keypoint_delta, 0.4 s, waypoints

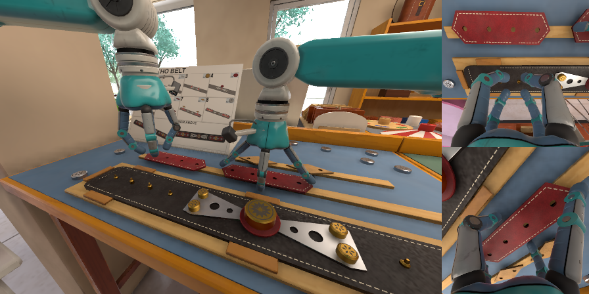R 93 183 279, 0 100 0, 35 0 94, 65, tips 0 -39 123, 95 0 110, 0 40 124, -93 0 112. L -133 111 271, 0 100 0, 92 0 40, 30, tips 0 22 123, 22 0 123, 0 -22 123, -22 0 124. Base. Camera 1059, 0 38 92, 100 0 0

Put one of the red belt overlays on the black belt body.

R500502501509500523492501474t500509500i502500499m500491500r496500496 L500500500504501502496501499t500500500i500500500m500501500r500500500 B499500500
